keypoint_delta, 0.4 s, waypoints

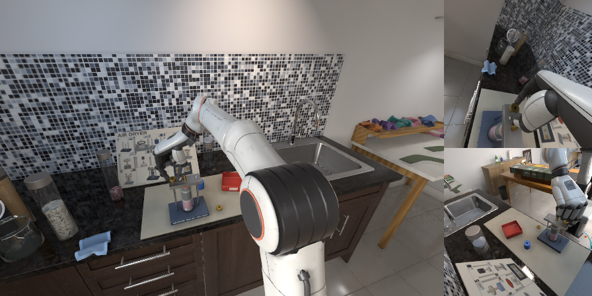R -189 421 574, 0 100 1, -99 -1 15, 13, tips 22 43 176, 21 90 178, 9 64 89, -14 61 79, -31 59 72. Camera 618, 0 46 89, 100 0 0

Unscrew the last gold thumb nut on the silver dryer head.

R499500500506499497496500500t501495500i500505500m500500500r500500500l501500500
